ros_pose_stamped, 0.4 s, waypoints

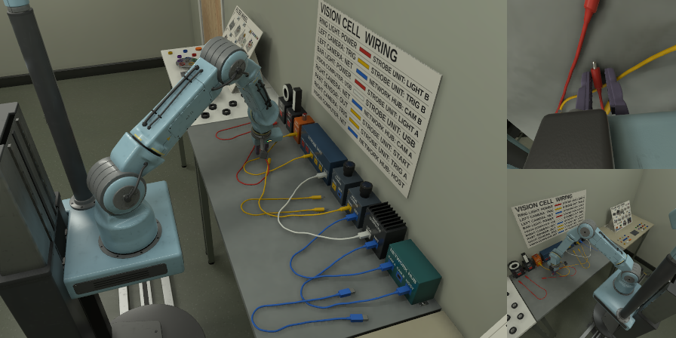R 525 321 15, 0 25 -97, 100 2 0, 18. Base. Camera 164 -847 863, 22 76 -61, 96 -29 -1
pose: {position: {x: 0.5247, y: 0.3212, z: 0.0153}, orientation: {x: -0.695, y: -0.708, z: -0.090, w: 0.090}}
gripper: {position: 0.0184}
base: {forward: 0.0000, left: 0.0000, turn_left: 0.000}

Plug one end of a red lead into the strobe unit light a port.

pose: {position: {x: 0.5253, y: 0.3203, z: 0.0152}, orientation: {x: -0.695, y: -0.708, z: -0.090, w: 0.090}}
gripper: {position: 0.0017}
